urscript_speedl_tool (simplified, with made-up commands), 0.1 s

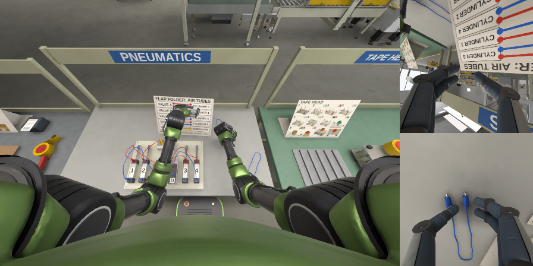R 200 890 425, 0 100 0, -97 0 -26, 27, tips 0 -22 145, 12 21 147, -12 22 147. L -34 641 540, 58 55 60, -74 6 67, 27, tips 0 23 146, 12 -22 146, -12 -22 147. Base. Head 0 60. Camera 937, 0 87 50, 100 0 0

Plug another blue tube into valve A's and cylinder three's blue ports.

right: speedl(in_tool([-0.007, -0.002, 0.069, -0.05, -0.09, -0.01]), a=5)
right: rq_move(202)
right: set_thumb([0.000, 0.000, 0.000])
right: set_index([0.000, 0.000, 0.000])
right: set_middle([0.000, 0.000, 0.000])
left: speedl(in_tool([0.000, 0.000, 0.000, 0.00, 0.00, 0.00]), a=5)
left: rq_move(200)
left: set_thumb([0.000, 0.000, 0.000])
left: set_index([0.000, 0.000, 0.000])
left: set_middle([0.000, 0.000, 0.000])
set_base([0.000, 0.000, 0.00])
set_head([0.00, 0.00])
